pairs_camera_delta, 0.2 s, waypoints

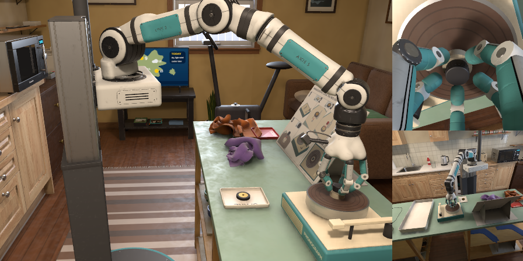R 384 147 940, -1 94 34, 97 -8 23, 39, tips 0 -28 146, 26 -9 146, 16 22 146, -17 22 146, -26 -9 146. Base. Camera 573, 1 -94 -33

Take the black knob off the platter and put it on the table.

position x=+0 y=+0 z=+0 rotation rx=-0.6 ry=+24.4 rz=+8.6 grip=+1 thumb thumb_x=+0 thumb_y=+0 thumb_z=+0 index index_x=+1 index_y=+0 index_z=+0 middle middle_x=+1 middle_y=+1 middle_z=-1 ring ring_x=+0 ring_y=+0 ring_z=-1 little little_x=+0 little_y=+0 little_z=+0 | base forward=+0 left=+0 turn_left=+0.0
